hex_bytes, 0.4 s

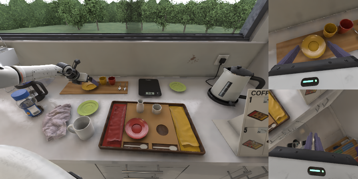R 383 378 13, 10 99 11, 72 0 -69, 10. L -351 474 658, 9 79 60, 99 0 -15, 128. Base. Head 26 39. Camera 526, 0 63 78, 100 0 0

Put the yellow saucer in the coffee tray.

800800800800800800EBF7EE802875800800800000800800800800800
